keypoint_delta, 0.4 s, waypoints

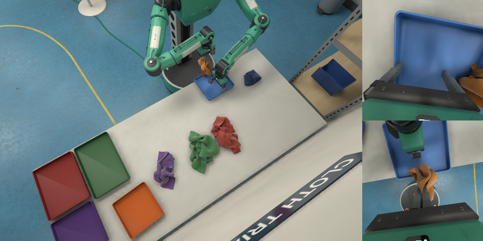R 155 1108 860, 7 99 -12, -85 0 -53, 2. L 240 1216 722, 2 100 -4, -53 4 85, 107. Base. Camera 2015, -1 94 35, 100 1 0

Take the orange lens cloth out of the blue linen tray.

R503501493496499498504499503 L504515496505507494509493487 B500500500
